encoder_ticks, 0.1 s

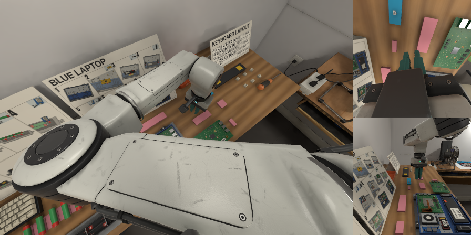R joints -53 79 113 122 -68 -78 -4, 636 -44 80, 0 0 -100, -94 -35 0, 13. Torso joints 493. Base. Head -35 68. Camera 489 162 569, 31 -22 -93, -57 -82 0
1439,2946,3328,3440,1276,1165,2003,13,493,0,0,2048,1650,2820

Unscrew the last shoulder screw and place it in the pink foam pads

1358,3010,3388,3489,1276,1235,2282,13,493,0,0,2048,1651,2820
